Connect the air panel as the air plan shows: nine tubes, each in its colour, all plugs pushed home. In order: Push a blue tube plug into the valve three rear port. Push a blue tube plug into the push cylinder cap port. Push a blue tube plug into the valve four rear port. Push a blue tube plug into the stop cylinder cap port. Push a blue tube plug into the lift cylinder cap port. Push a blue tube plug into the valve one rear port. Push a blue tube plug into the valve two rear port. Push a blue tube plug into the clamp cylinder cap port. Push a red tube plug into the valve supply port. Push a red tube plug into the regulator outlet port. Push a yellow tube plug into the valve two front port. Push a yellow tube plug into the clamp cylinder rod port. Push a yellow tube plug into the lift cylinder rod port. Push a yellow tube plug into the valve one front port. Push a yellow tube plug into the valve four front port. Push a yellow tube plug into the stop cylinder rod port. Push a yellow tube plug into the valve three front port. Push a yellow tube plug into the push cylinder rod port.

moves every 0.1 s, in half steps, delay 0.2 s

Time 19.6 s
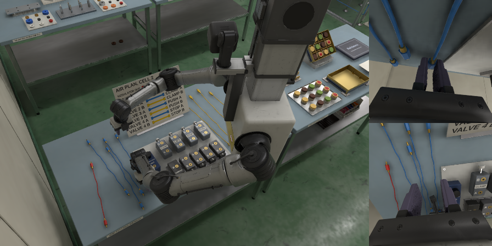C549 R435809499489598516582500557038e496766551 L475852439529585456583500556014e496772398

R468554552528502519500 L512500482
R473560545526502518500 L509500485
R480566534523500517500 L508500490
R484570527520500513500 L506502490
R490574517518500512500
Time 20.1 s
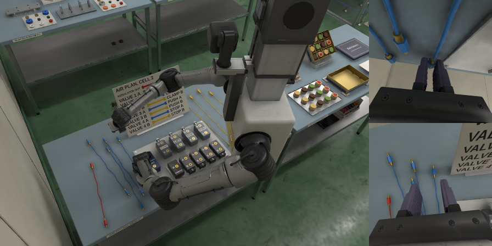C549 R426823514472587541583500556038e497768551 L478852435529585456583500556014e496772391

R492570510515500510500 L501500498e499494496
R497560505510500508500 Le496492499
R499544502508500506500 L499500498
R500524500
hold
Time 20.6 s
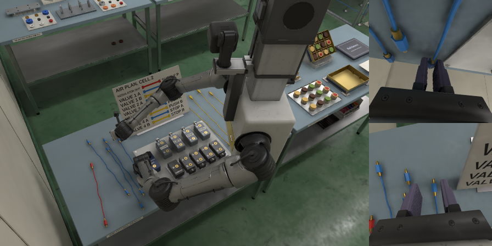C549 R424841518465577552583500556038e499775543 L479852433529585456583500556014e495772390

hold
hold
hold
R499516504500502500492
R498532509500504500500
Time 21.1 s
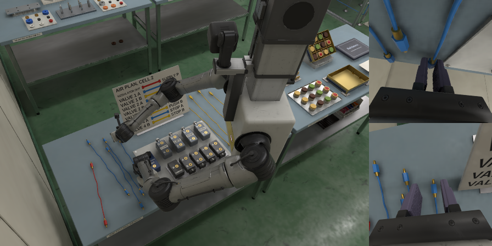C549 R424843518464577553583500556038e499776541 L479852433530585456583500556014e495771390

R500538508
R500536506500502500500
R499530504
R500522500
R500512500
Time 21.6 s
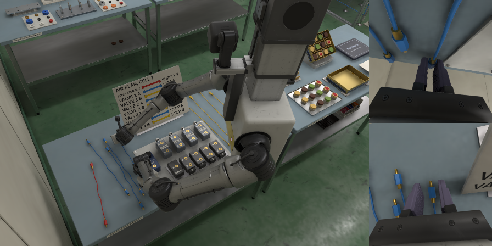C549 R424851520465577554584500554030e499779537 L479852433530585456583500556014e495771390

R500504500
hold
R500498500500502500470
hold
hold
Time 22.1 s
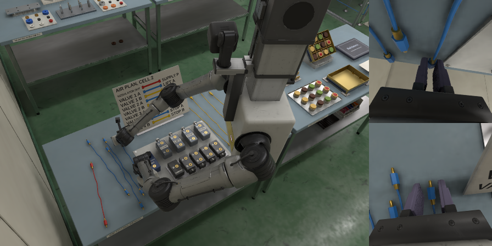C549 R424854520465577554584500554030e500780535 L479852433530585456583500556014e495771390

hold
hold
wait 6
R499500502
hold
hold
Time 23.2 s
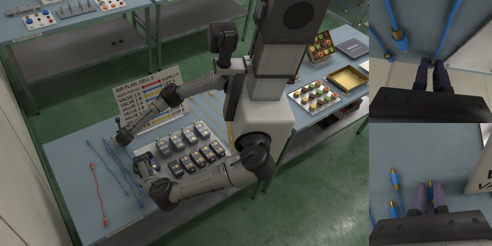C549 R424853520466577554585500553014e499780535 L479852433530585456583500556014e495771390

R500500500
R502498499498500499500 L501496502502500501500
R503486495485500491500 L497484505512500507500
R504474493475500484500 L494472508522500513500
R505468488470498481500 L492468510526500518500
R509468485470500481500 L493468512527500518500
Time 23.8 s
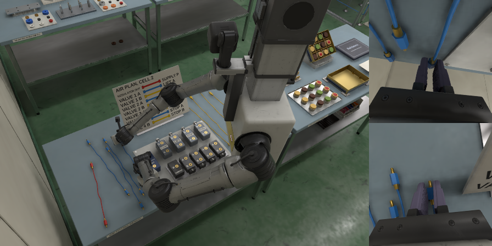C549 R424852520468580551585500553014e500779537 L479851434527587459583500556014e495770387

R510470485470500481500 L491470515527500516500
R510470483470500481500 L489470513527500516500
R509470485470500481500 L490468515527502518500
R510470483468500482500 L490470515527502518500
R512468482468500482500 L490470517527500518500
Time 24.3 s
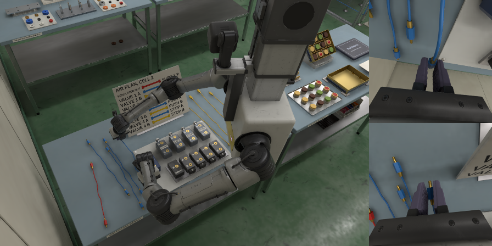C549 R426844516484595526585500553014e500775546 L477842437512598483583500555014e495766373

R512468482470500481500 L490468517526500518500
R510466483470500481500 L488466518525500516500
R510460483470500479500 L488464518527500516500e508488467
R512454482470498479500 L489458520527500518500
R511448480470498481500 L488450518527500518500
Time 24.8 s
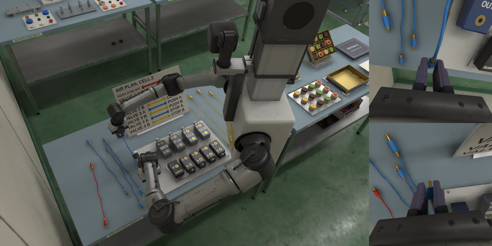C549 R429835511501600497584501554014e500773549 L474833442495600507584500555014e497764363

R512440482470500481500e494482510 L488444518527500518500
R514430484470502481500 L489436520526502518500
R531424492473502482500 L496430524524504514500
R550426501476504486500 L509432525522504513500
R573444516482506488500 L526446526515506510500
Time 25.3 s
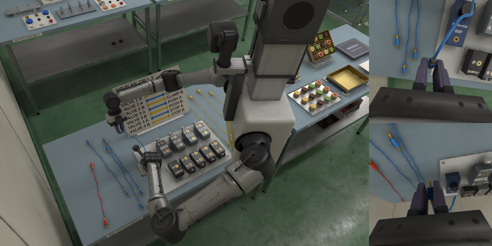C549 R433819506519593469584500554014e499769552 L470818447479592532584500554014e500761354

R588464526489508490500 L538466525510510506500
R595478531492510494500 L542478524507510502500
R596484532493510496500 L543486522505510503500
R596490534495510497500 L545490523502510501500
R597494536498510499500 L545494523502510501500e495504512
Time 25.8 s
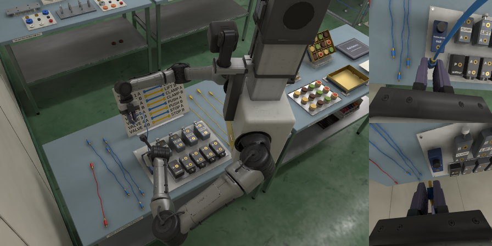C549 R452805511525585454588501548014e513770569 L477805454475585546588500548014e501760352

R590498534499508498500e578470568 L543496520502508499500
R583500532499508498500 L540498516500508500500
R569500527499506498500 L533498514500508500500
R553500521499506498500 L526500512500506500500
R528500511 L514500505
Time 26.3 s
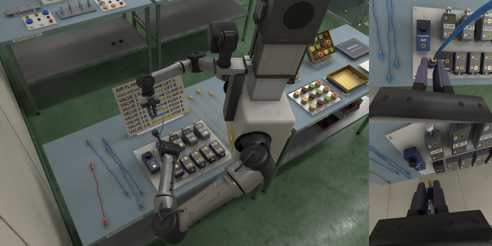C549 R477803520521584450592501540014e535764588 L489803460478584550591500540014e500762355

R509500504
hold
L500500500
hold
hold
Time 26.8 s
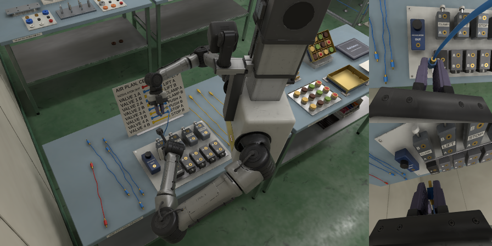C549 R485803523521584449593500538014e542760593 L493803461479584550593500538014e500763356

B495497502
B486492505
B475486509
B466481513
B458477516
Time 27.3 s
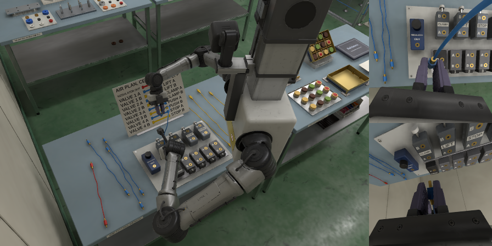C549 R486802523521584449592500539014e543760595 L495803462479584550592500539014e503763357

B451474519
B446472521
B443472521
B442473521
B443474521
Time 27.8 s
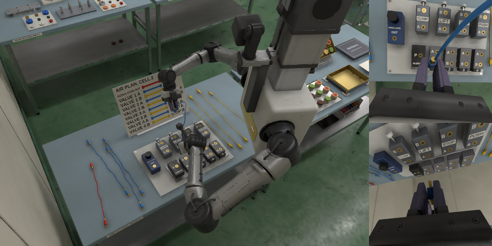C549 R506803532525584451590500545014e557760606 L518803471476584549590500544014e533763367

B446477520
B451480518
B458483516
B467487512
B476492508
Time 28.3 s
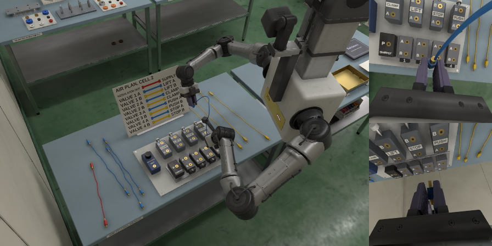C549 R530803541528584453586500551014e575760620 L547803482472584547586500551014e570763379

B487496505
hold
hold
hold
hold
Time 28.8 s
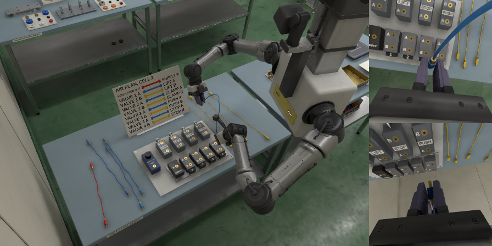C549 R539803545530584454584500554014e582760624 L558803485471584546584500554014e583763383

hold
hold
hold
hold
R506524490498500499508 L494524510502500501508
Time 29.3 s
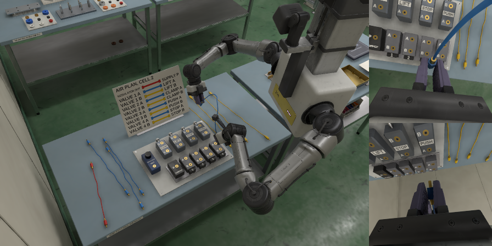C549 R538803544529584454584500554014e582760624 L557803485471584546584500554014e583763383

R513548480495500497500 L487548520505500503500
R519566470495500497500 L482566527505500503500
R520576468495502497500 L479574530507500504500
R521578463493502496500 L478576535508500506500
R524576465493500496500 L478574535507500504500
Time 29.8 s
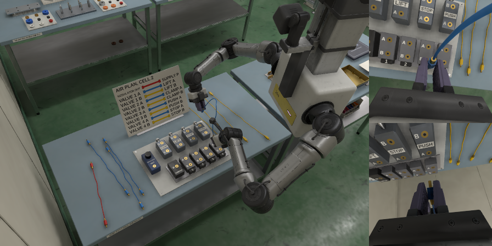C549 R541814540531582451584500554014e583766621 L554814490469582549584500554014e584769387

R520566468495500497500 L480566532505500505500
R517554471496500499500 L481556528505500505500e502526532
R514544476496500499500 L485544523505500503500
R512534482 L488532518
R506518490499502498500 L492518510
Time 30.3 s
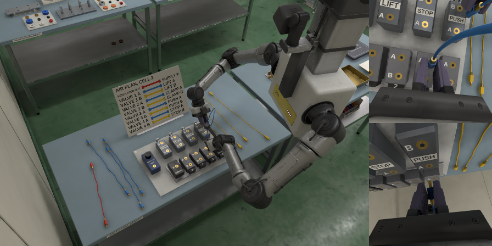C549 R547832531534578447584500554014e585777614 L548833499466577554585500553014e587780396

hold
R498498501500500500500
hold
hold
hold
hold
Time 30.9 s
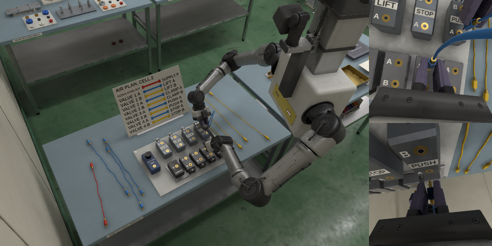C549 R548835529534577446585500553014e586780612 L547836501466577554585500553014e587782400

L501500498
hold
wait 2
R502512499 L500508500502500501500
R504522499 L500518500
R504522499 L500520500
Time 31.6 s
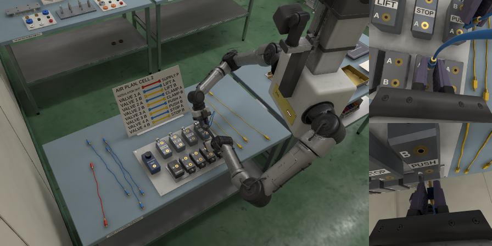C549 R548836529534577446585500553014e586780612 L547836500466577554585500553014e587782399

R502516499 L500516500
R500512500 L500512500
R500512500 L500512500
R499508502 L501508498498500499500
R497502505503500503500 L505502495495500497500
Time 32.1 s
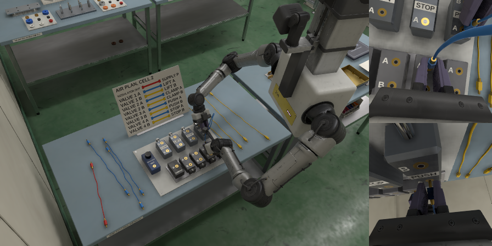C549 R548841529534577446585500553014e587782611 L547841500465576555585500553014e588784400

R496502507513500509500 L506500490488500493500
R497500505520500511500 L508500490482500488500
R497500505523500515500 L506500492477500485500
R497498505525500516500 L504498493475500484500
R497498505525500516500 L505498495473500482500
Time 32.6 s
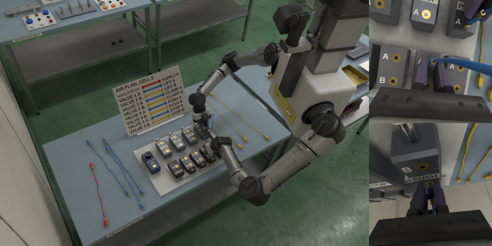C549 R547841530528585456585500553015e586781611 L548841498471585545585500553015e584781402

R499498502525500516500 L503498495473500484500
R499498502525500516500 L503498497475500484500
R501498502524500514500 L501496498477500483500e469476533
R500498500515500509500 L502498499485500490500
R500500500
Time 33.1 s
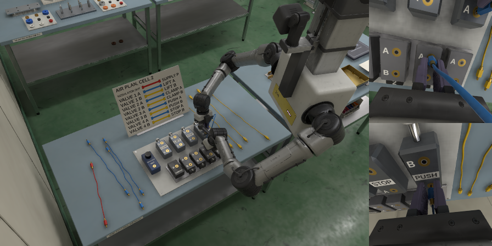C549 R547840531515596475585501553015e583781610 L549840498484595525584500554015e578776409

hold
hold
R500502500500500500490 L500500500502500499490
R500502500498500499500 L500502500
hold
R500504500
